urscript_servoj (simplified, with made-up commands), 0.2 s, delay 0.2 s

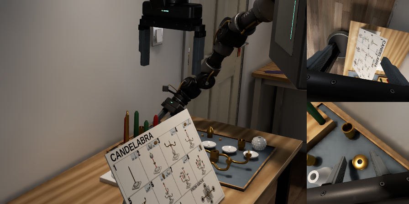R joints 41 60 -114 50 27 26 -95, 475 -583 842, 61 35 -71, 49 -87 0, 53. L joints 139 42 -121 126 -73 30 -130, 419 294 1308, 0 0 -100, 87 -50 0, 110. Torso joints 930. Camera 399 1167 1507, 5 -95 -31, -100 -7 3
right: servoj([0.7121, 1.0444, -1.9903, 0.8804, 0.4654, 0.4554, -1.6521])
right: rq_move(132)
left: servoj([2.4174, 0.7293, -2.1146, 2.2078, -1.2657, 0.5251, -2.2749])
left: rq_move(0)
set_torso([0.930])

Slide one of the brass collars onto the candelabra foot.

right: servoj([0.6388, 0.9747, -1.9393, 0.7482, 0.4930, 0.4988, -1.6241])
